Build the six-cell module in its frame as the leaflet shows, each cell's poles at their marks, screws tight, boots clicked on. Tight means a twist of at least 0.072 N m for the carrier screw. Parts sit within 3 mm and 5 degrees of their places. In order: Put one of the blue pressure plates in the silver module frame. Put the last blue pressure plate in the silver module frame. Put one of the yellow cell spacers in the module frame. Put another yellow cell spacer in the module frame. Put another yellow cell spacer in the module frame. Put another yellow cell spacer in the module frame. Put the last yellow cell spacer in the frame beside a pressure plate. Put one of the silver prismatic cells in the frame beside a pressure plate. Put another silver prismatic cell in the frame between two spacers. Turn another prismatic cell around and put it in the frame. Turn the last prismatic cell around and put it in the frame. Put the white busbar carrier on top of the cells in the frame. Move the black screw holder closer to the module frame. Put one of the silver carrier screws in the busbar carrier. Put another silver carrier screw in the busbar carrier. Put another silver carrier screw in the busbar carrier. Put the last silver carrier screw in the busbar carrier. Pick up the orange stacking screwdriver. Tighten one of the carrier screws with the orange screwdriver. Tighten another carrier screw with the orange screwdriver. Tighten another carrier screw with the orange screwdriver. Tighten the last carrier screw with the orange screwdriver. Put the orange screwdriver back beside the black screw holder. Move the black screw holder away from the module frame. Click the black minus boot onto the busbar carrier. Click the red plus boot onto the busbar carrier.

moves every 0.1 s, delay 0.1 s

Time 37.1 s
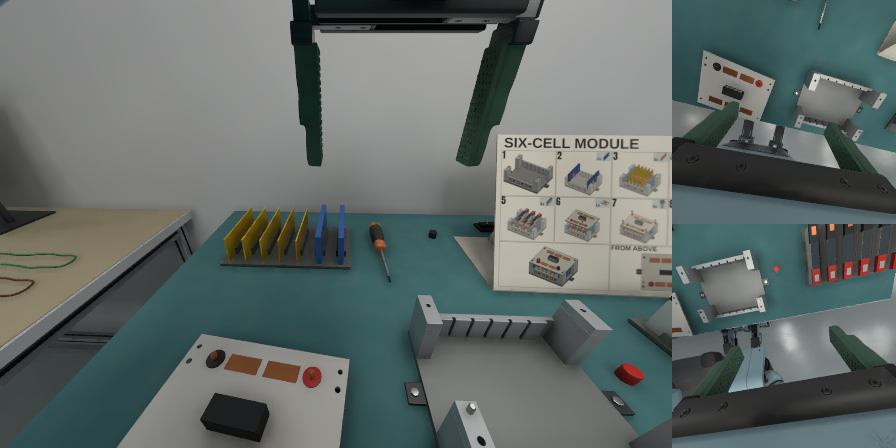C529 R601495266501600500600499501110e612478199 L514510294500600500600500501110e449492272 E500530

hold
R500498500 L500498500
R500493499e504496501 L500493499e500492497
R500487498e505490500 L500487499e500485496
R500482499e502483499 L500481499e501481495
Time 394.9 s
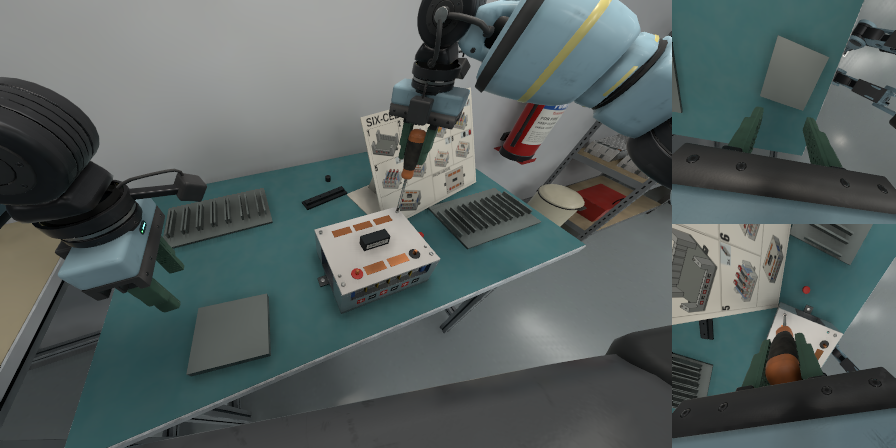C546 R540561352501600502577501437029e598524304 L445573288500600500536500407052e375534258 E491547

R501507500500556500500e501498499
R500507500500556500500
R500507500500556500500
R500507500500556499500
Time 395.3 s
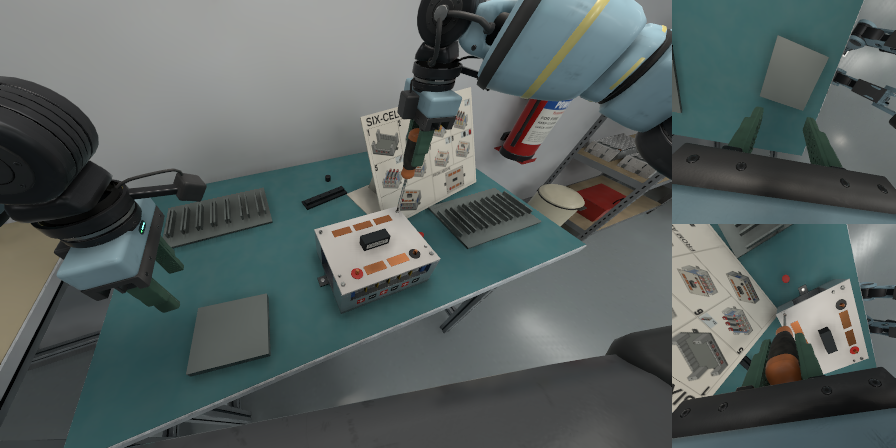C546 R541561352502600500504500400029e598522304 L445573288500600500536500407052e375534258 E491547

R499507500501557499500
R499507500501556500500e503496497
R500507500501556500500
R499507500501556500500
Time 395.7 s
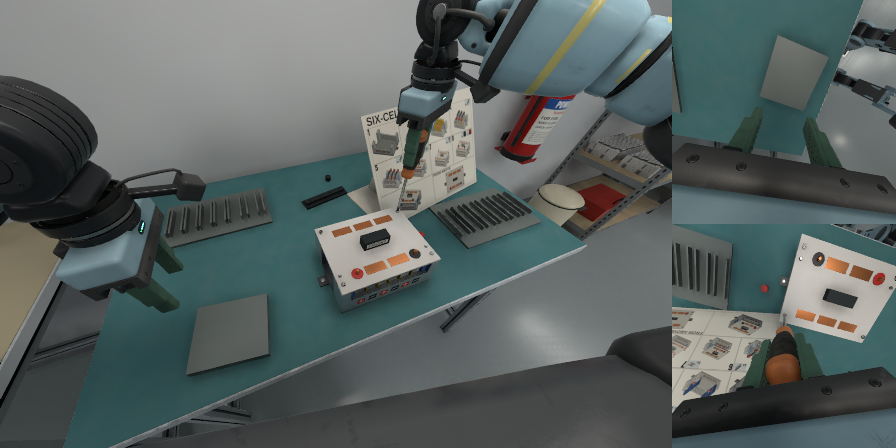C546 R540561351501600499428500431029e598519303 L445573288500600500536500407052e375533257 E491547

R499507501500556499500
R499507502500556499500
R499507501501554499500
R500507501501546499500e501495498
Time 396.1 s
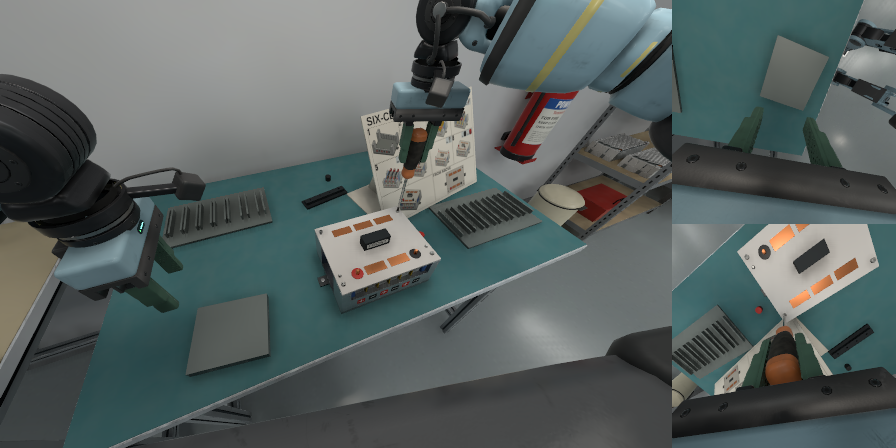C546 R540561351501600498400501507029e597518303 L445572288500600500536500407052e376533257 E491547

R500507502500537500500
R500507502500527500500
R500507502500520499500
R500507501500514499500
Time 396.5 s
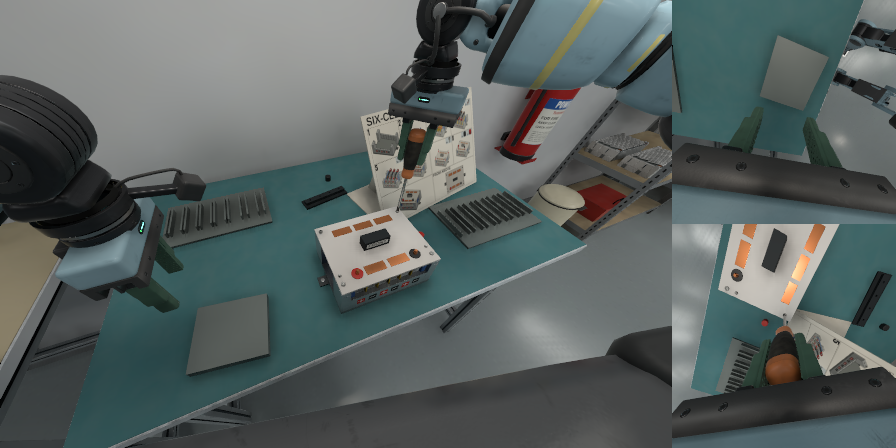C546 R539561351500600498416501553029e597516302 L445573288500600500536500407052e375533257 E491547

R501507501500510500500
R501507501500506500500
hold
hold
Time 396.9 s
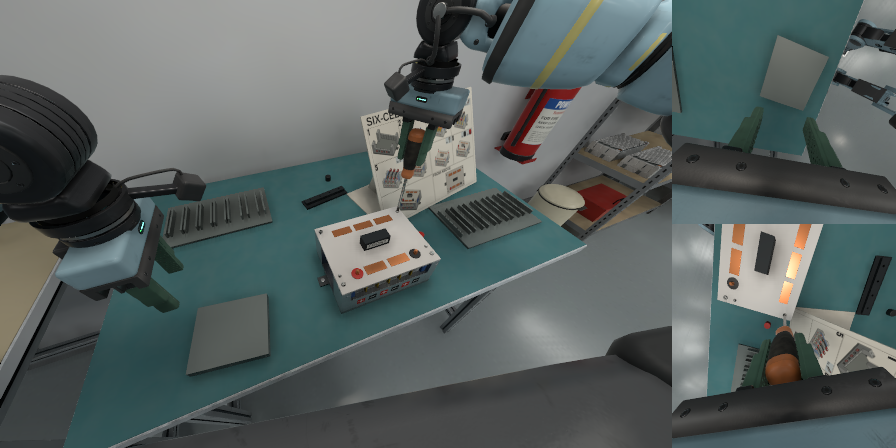C546 R539561351499600499422500563029e597516302 L445573288500600500536500407052e375533257 E491547

R501496501
R501487501500499500500
R499485500500494500500
R495491497501488500500
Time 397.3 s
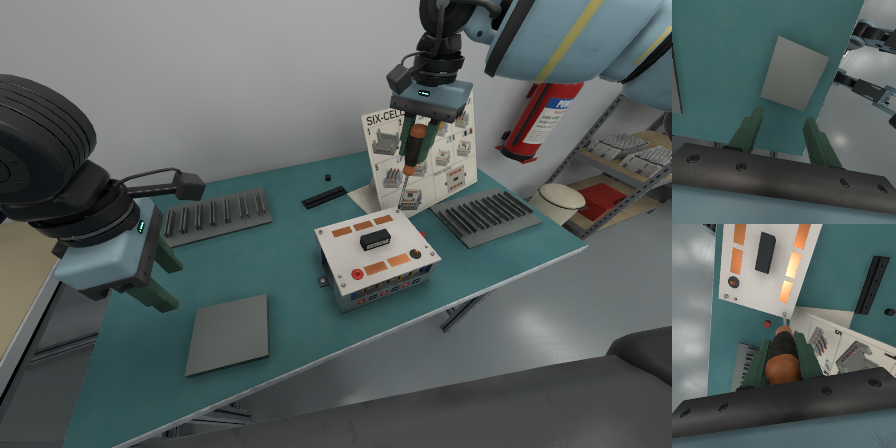C547 R539557351499600498421500562029e597515301 L445572288500600500536500407052e375533257 E491547

R491500496500477500500
R488500496500465500500
R484500495500455501500
R481499494500448501500e491502503
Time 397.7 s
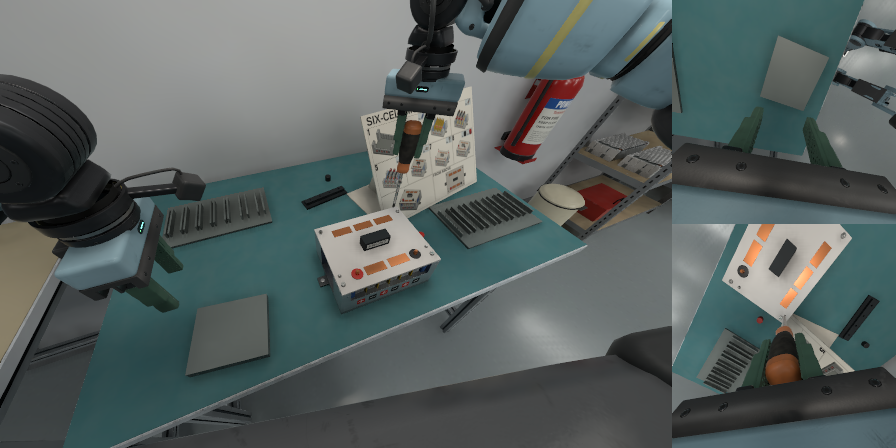C547 R535557349500600499403500523029e595515302 L445572288500600500536500407052e375533257 E491547

R481499493501446501500e489500504
R481499493501445501500e490502504
R480499493500444501500e490504504
R481500493500445501500e489505505
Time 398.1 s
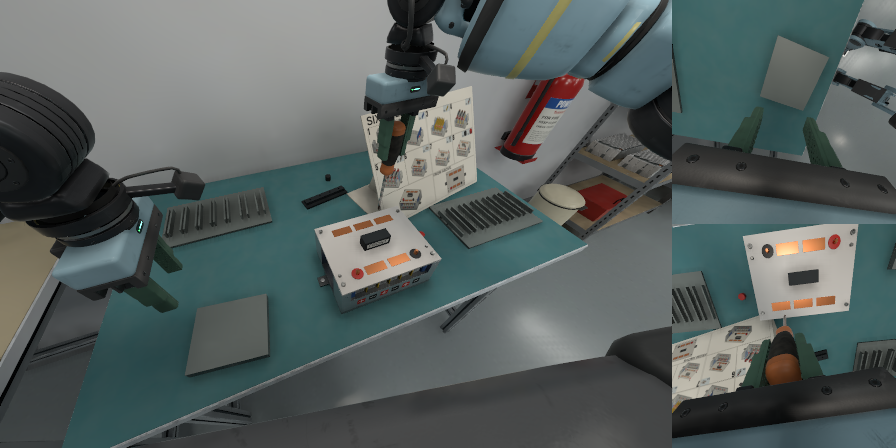C547 R526556346500600500417499444029e590515304 L445572288500600500536500407052e375533257 E491547

R481499493500445501500e489504504
R480500493500444501500e486504505
R480499493500444501500e487504504
R481499493500444501500e486503504
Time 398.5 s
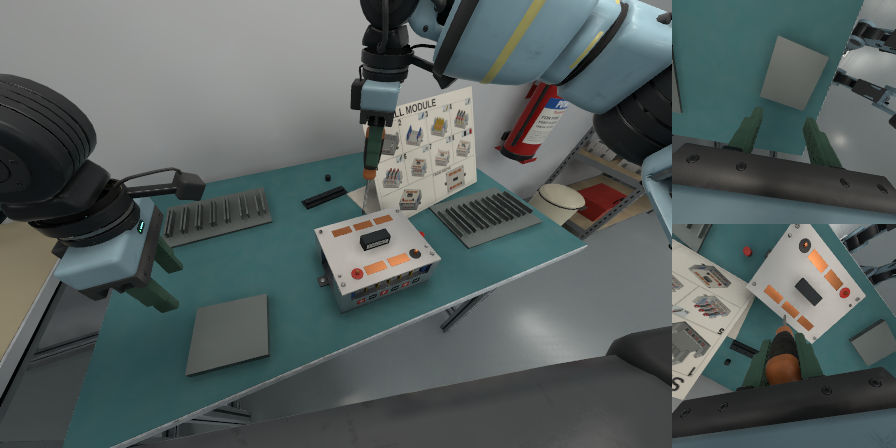C547 R518556343499600499488499401029e585518306 L445572288500600500536500407052e375533257 E491547

R481499493501445501500
R481499493501445501500
R481499493501444500500e485495501
R481499494500445500500e485491499
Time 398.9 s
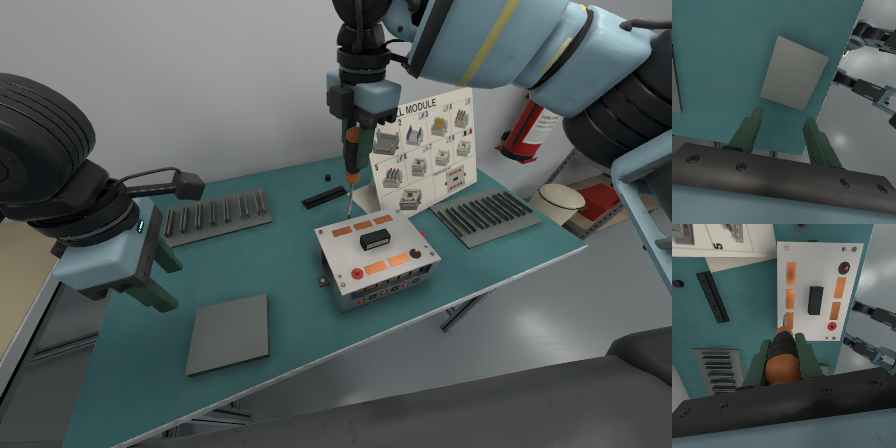C547 R508555339499600500574501433029e577518308 L445572288500600500536500407052e375533257 E491547

R480498493500444500500
R480500493501444500500
R481499493501444501500
R482499493500446501500e486498500
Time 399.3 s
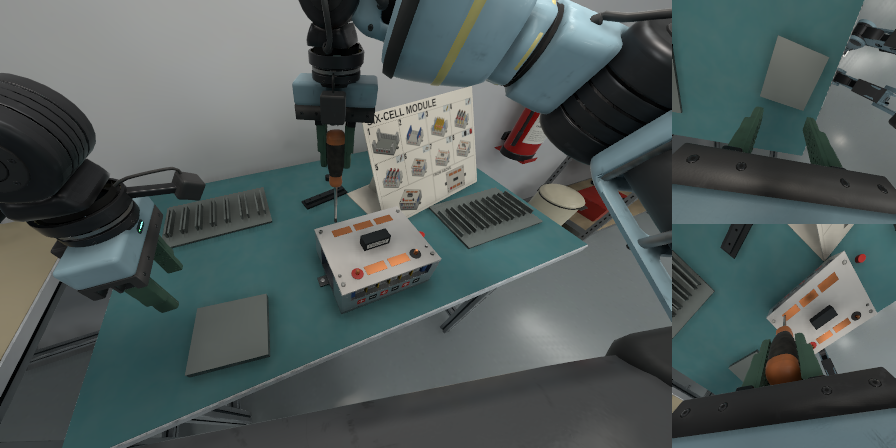C547 R501555337499600501600501501029e571518308 L445572288500600500536500407052e376533257 E491547

R483499494500451500500e486493498
R486498495501460500500e488496499
R490499496501472500500e491499500
R494500498500483500500e494500500
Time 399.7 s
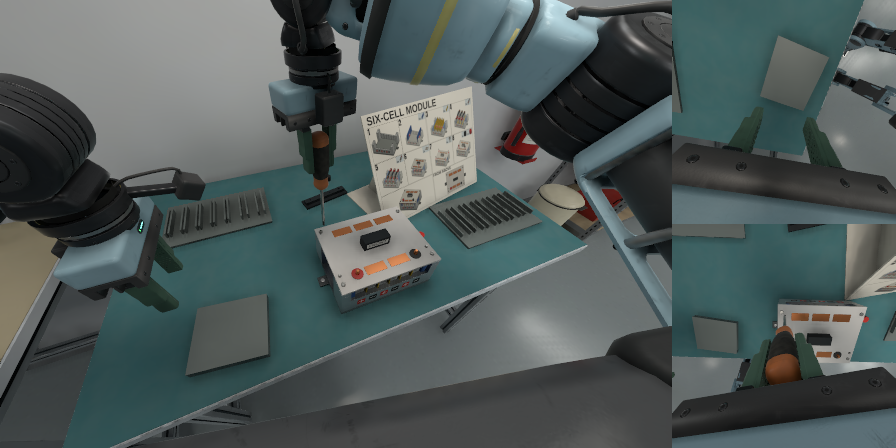C547 R494554334498600501578501563029e566517308 L445572288500600500536500407052e376533257 E491547

R498500499500492500500
R500500500
hold
R500500500500500500500
hold
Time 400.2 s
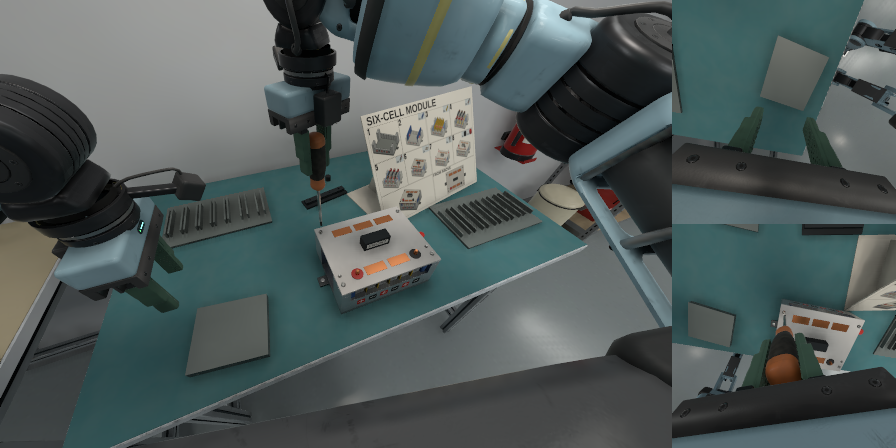C547 R493554334499600501570501571029e564517308 L445572288500600500536500407052e375533257 E491547

R499504500500499500500
R499507500500498500500
R499509500500498500500
R499509500500498500500
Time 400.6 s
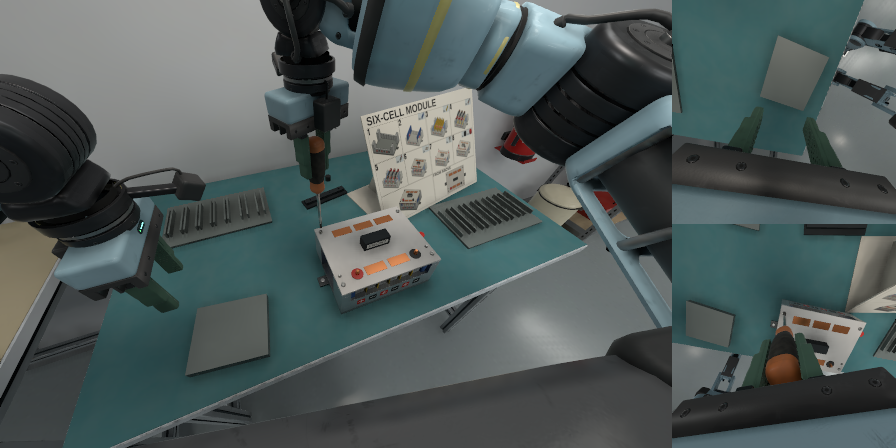C547 R492557334499600501569500573029e564518308 L445572288500600500536500407052e375533257 E491547

R499510500
R500510500500502500500
R500507500500513500500
R500506500500527500500
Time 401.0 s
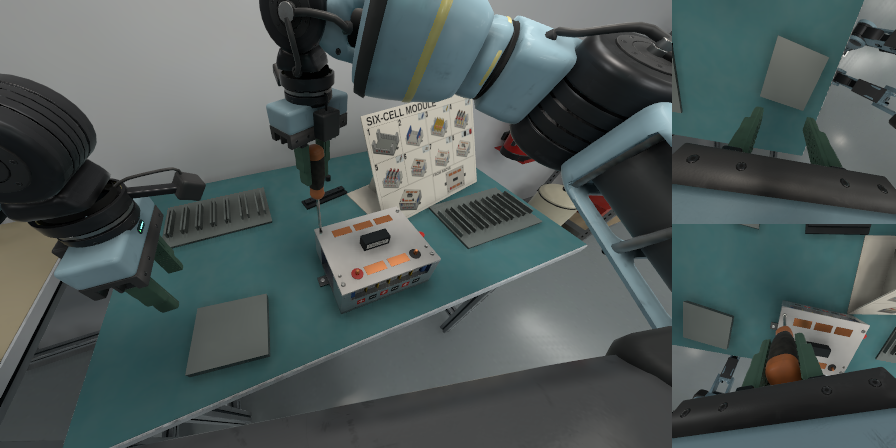C547 R492560334498600501571500571029e564520309 L445572288500600500536500407052e375533257 E491547

R501506501500541500500
R501506501500551500500
R501506501500555500500e501493498
R501506500500556500500
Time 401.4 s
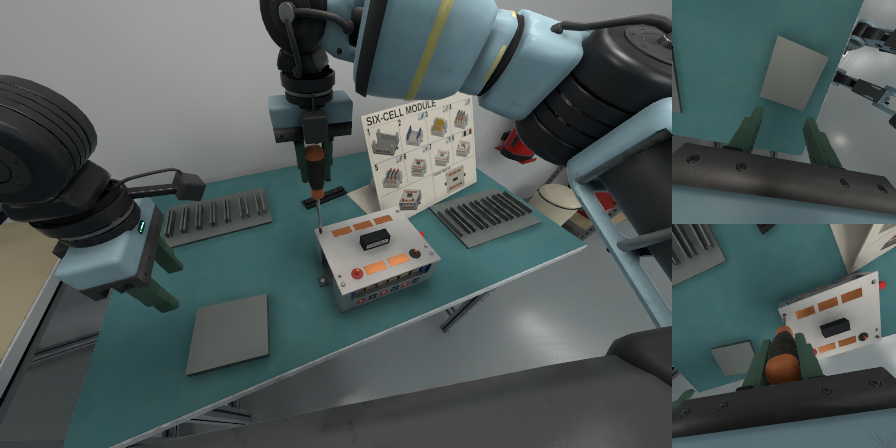C547 R493560334499600502599500514029e565519309 L445573288500600500536500407052e375533257 E491547

R501506500500556500500
R500506500500556500500
R500506500500556500500
R500506499500556500500
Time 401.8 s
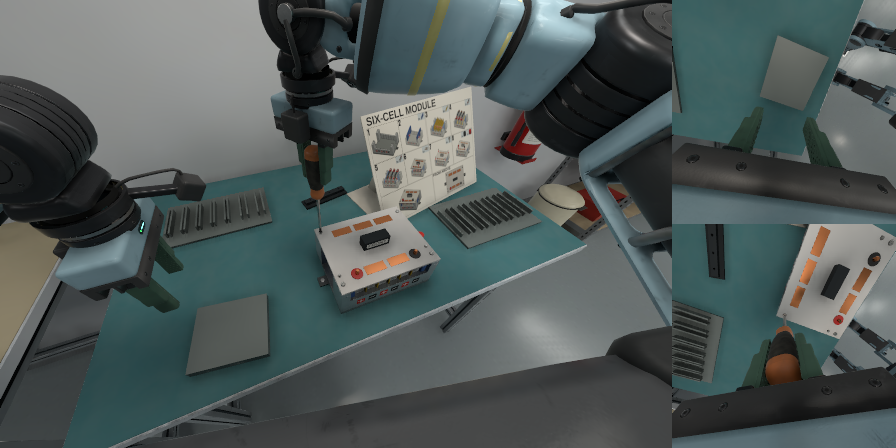C546 R493560334501600501576500435029e565515308 L445573288500600500536500407052e375533257 E491547

R500506499501556500500e500492497
R500506499501556500500e499491497
R499506499500557500500e500493497
R499506500500556500500e499493497
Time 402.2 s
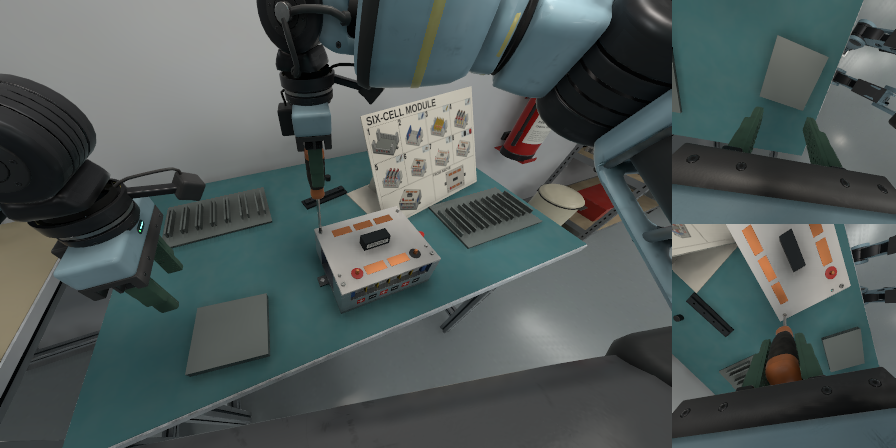C546 R494560333502600500501500400029e565511306 L445572288500600500536500407052e375533257 E491547

R499506499500556500500
R498506499501557500500
R498506499501557500500
R498506500500556500500
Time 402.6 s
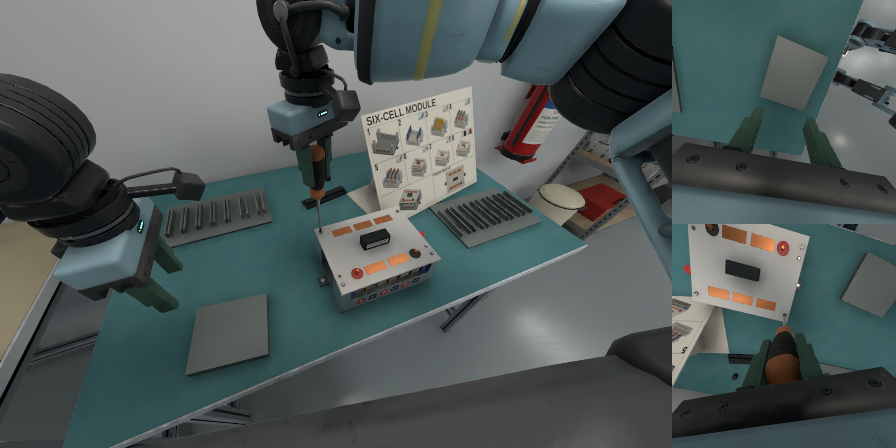C546 R493560332502600499426500433029e564508304 L445572288500600500536500407052e375533257 E491547

R498506501500556500500e498490495
R498506500500556499500
R498506500501557499500
R498506501501556499500
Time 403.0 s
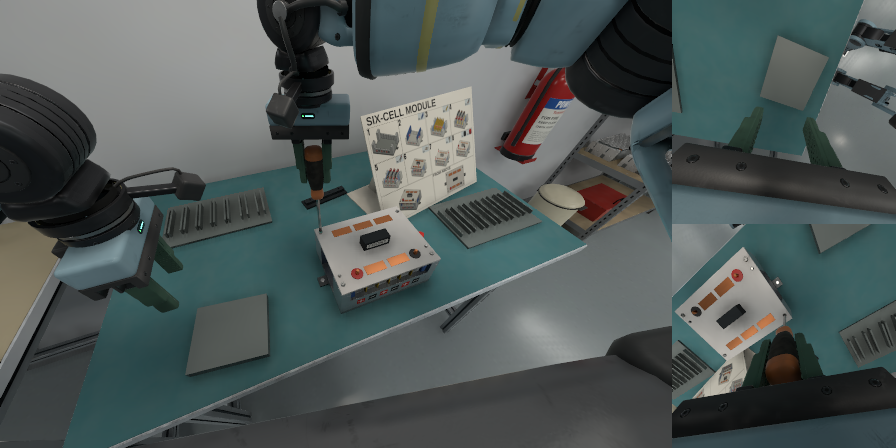C546 R493560332500600498401501511029e563503302 L445572288500600500536500407052e375533257 E491547

R498506502500556500500
R498506502500552500500
R499506501500533500500
R499505500500512500500
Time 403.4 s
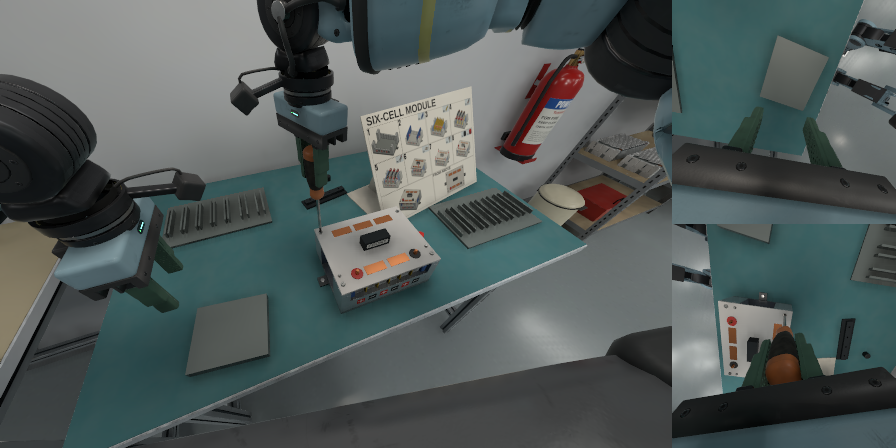C546 R492560333499600498437501577029e562499300 L445572288500600500536500407052e375533257 E491547

hold
hold
R500500500
R500495500500496500500
R500494500500476500500e501500500
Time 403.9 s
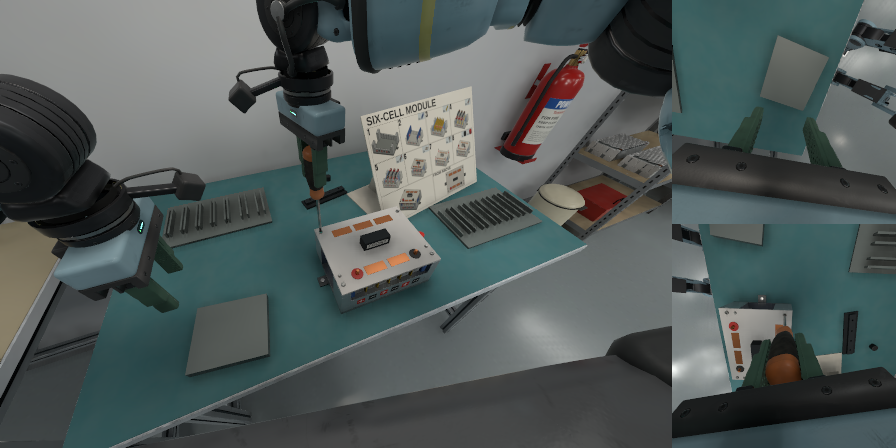C547 R492560333499600498440501580029e561498299 L445572288500600500536500407052e375533257 E491547

R501497499500455500500e502506504
R501500499500446501500
R502500500499444501500
R502499501499443500500
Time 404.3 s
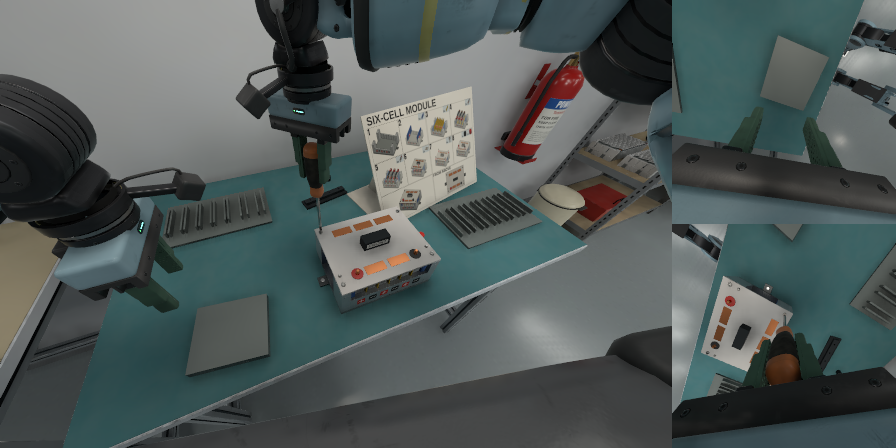C547 R492558332500600498407500535029e563501301 L445572288500600500536500407052e375533257 E491547

R501500501500444500500e501509505
R501500500500444500500
R501501500500443500500
R501501501500443501500
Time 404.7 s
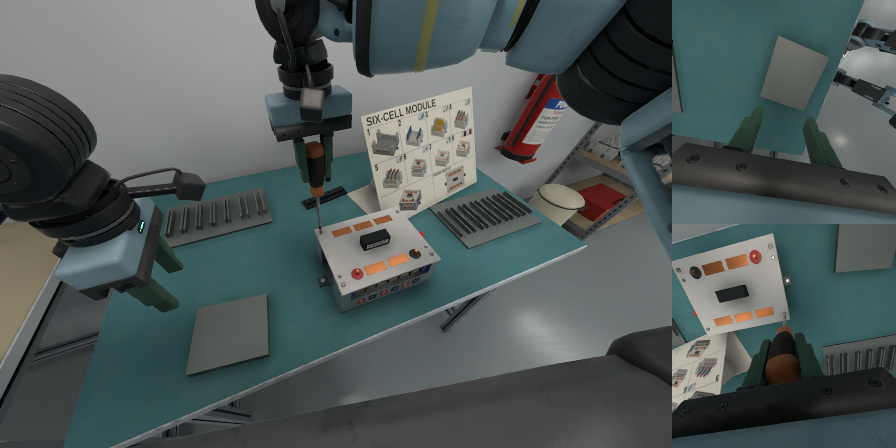C547 R493558333502600499412501452029e563506303 L445573288500600500536500407052e375533257 E491547

R501500501499443501500e501508504
R501500501499443500500
R500500501500444500500
R500500502500444501500
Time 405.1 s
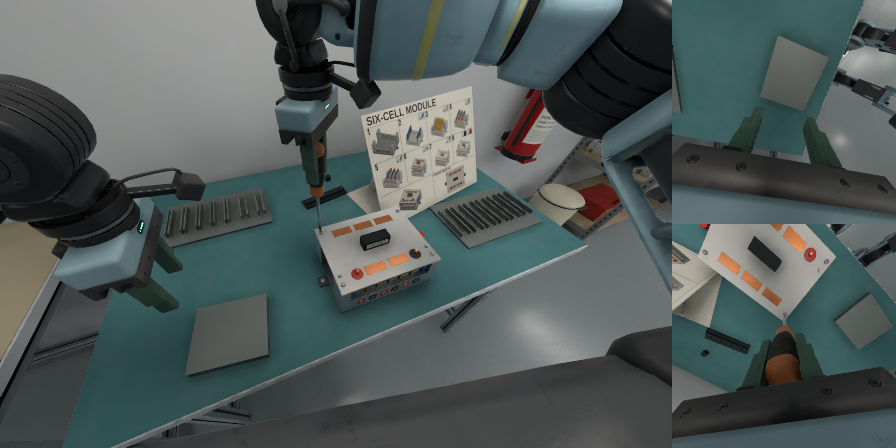C547 R493558333502600500481500402029e564510305 L445572288500600500536500407052e375533257 E491547

R500500502499443500500
R499500501499444500500e500506502
R498500501500443500500
R499500501500443501500
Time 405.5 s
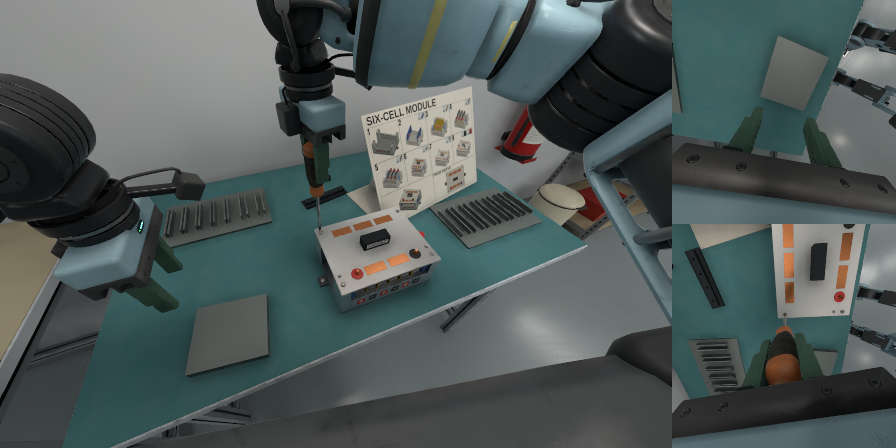C547 R493558333501600501562500421029e564514307 L445572288500600500536500407052e375533257 E491547

R499501500499443500500
R499500500499443500500e499506502
R498500500500444500500
R498500500500444500500
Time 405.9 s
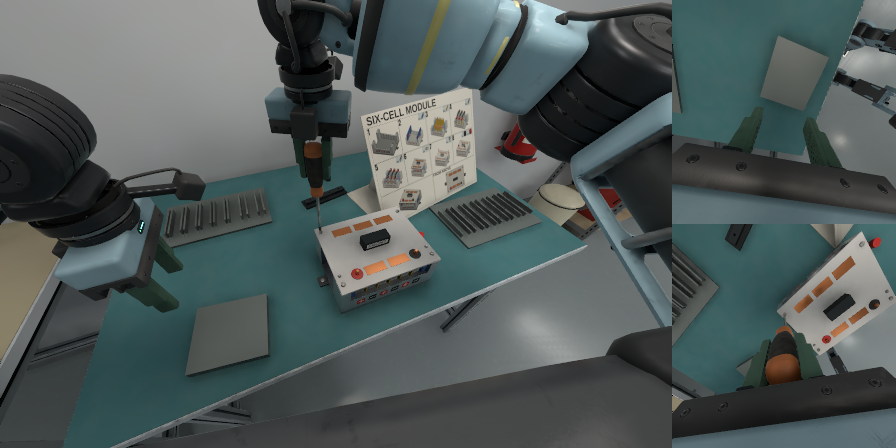C547 R493558334500600501600500496029e564517308 L445572288500600500536500407052e375533257 E491547

R499500499499446500500
R500500499499467500500
R500500500500489500500
hold
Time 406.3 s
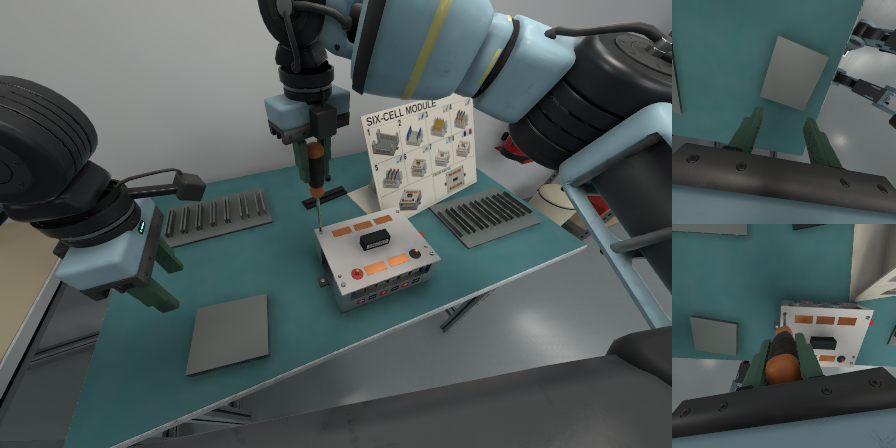C547 R492559334499600500578501562029e564520309 L445573288500600500536500407052e375533257 E491547

hold
R500505500
R500510501500504500500
R500508501500524500500e502498499
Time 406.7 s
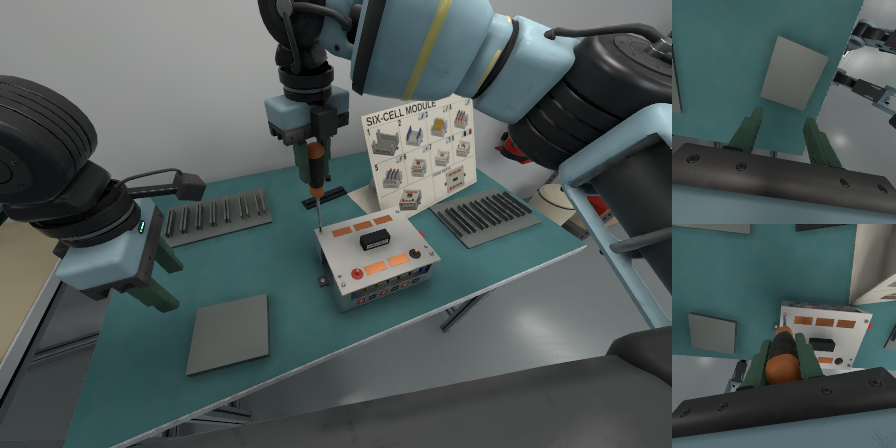C547 R492559334499600501577500564029e564520309 L445573288500600500536500407052e375533257 E491547

R501505501500545500500
R501505501500555500500
R501505501500558500500
R501505500500558499500
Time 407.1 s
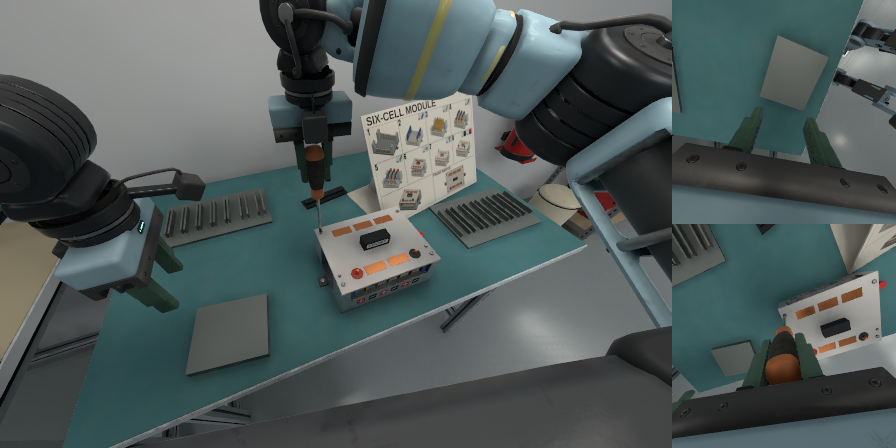C546 R493560334499600501599500513029e565518308 L445572288500600500536500407052e375533257 E491547

R501505499501557499500
R501505499501557500500e501493498
R501505499500557500500e501492497
R500505500500558500500e501493497
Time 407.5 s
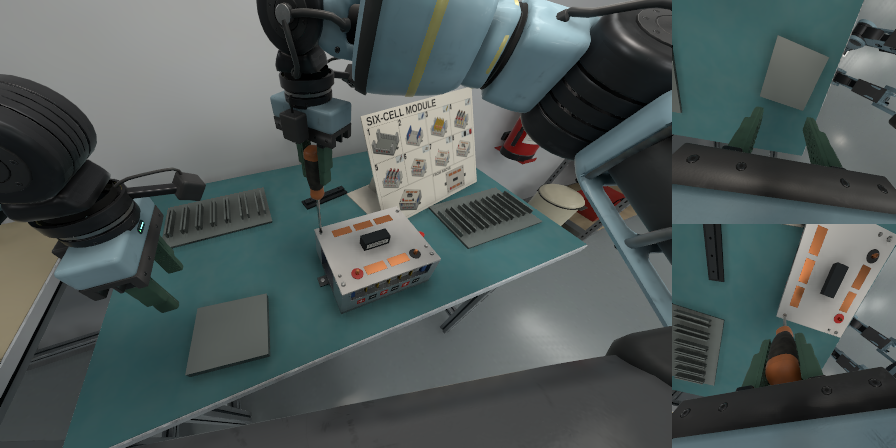C546 R493560334501600501566500425029e565514307 L445572288500600500536500407052e375533257 E491547

R499505499500558500500
R499505499501558500500
R499505499501557500500
R499505499501557500500
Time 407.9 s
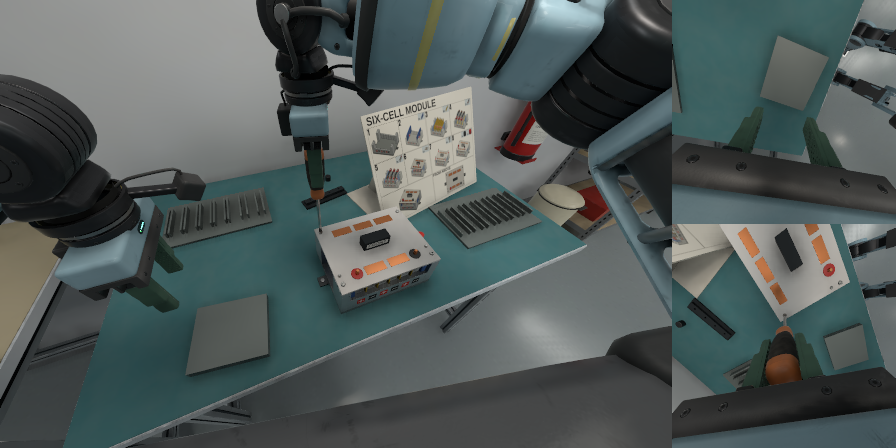C547 R493560333502600500496500400029e564512306 L445572288500600500536500407052e375533257 E491547

R499505499501558500500e500491496
R498505500501558500500e499489495
R498505500500557500500
R498505500500558500500
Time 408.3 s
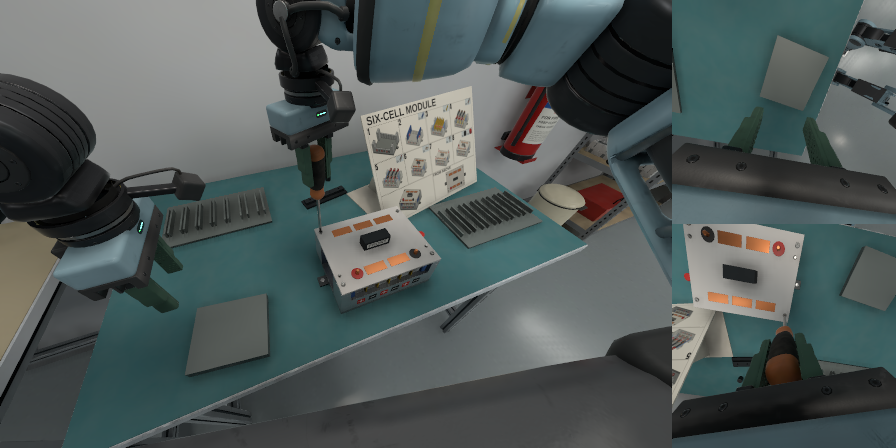C547 R493560332502600498422500438029e564507304 L445572288500600500536500407052e375533257 E491547

R498505500501557500500
R497505500501557499500
R497505501500557499500e496490494
R498505501500558500500e497488493
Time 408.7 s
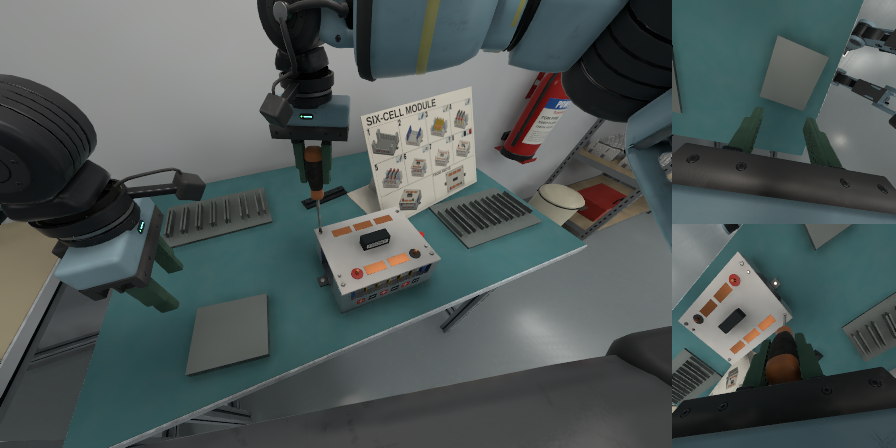C546 R493560332500600498402501520029e563504302 L445572288500600500536500407052e375533257 E491547

R498504501501554500500
R499500501500533500500
R499495501500508500500
R500494500500478500500
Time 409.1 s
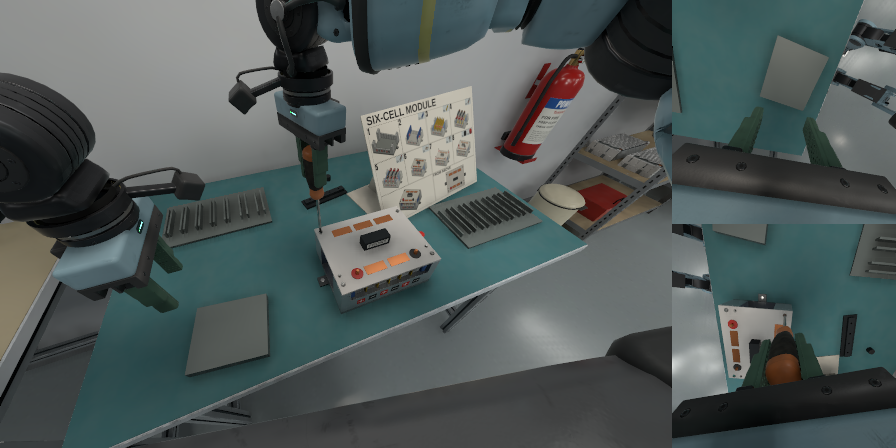C547 R492560333499600498439501579029e562499299 L445572288500600500536500407052e375533257 E491547

R501497499500455501500
R502500499499446501500
R502500500500444500500
R501500500500444500500e501509505
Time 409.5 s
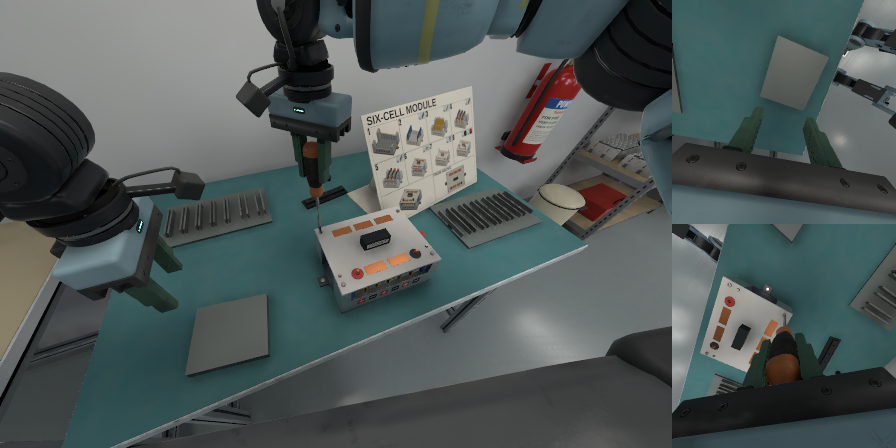C547 R492558332500600497406501535029e563502301 L445572288500600500536500407052e375533257 E491547

R501500500499443500500
R502500501499443501500
R502500501500443501500e503508504
R501500501500444501500
